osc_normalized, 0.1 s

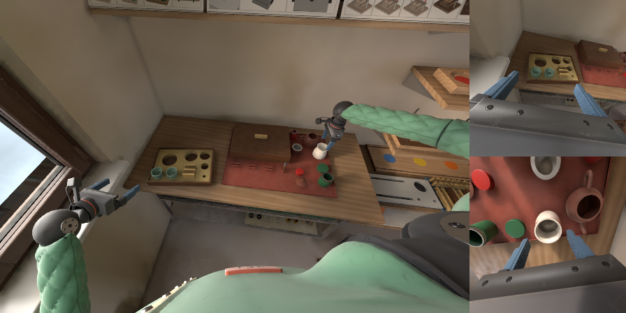R 677 -648 117, 0 0 -100, 97 -24 0, 73. L 532 295 287, 78 -37 -50, -43 -90 0, 110. Base. Head -13 52. Camera 131 -22 867, 60 -14 -79, -22 -97 0

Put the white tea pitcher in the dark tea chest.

[0.000, 0.000, 0.000, 0.000, 0.000, 0.000, -0.33, 0.000, 0.000, 0.000, 0.000, 0.000, 0.000, -1.00, 0.000, 0.000, 0.000, 0.000, 0.000]
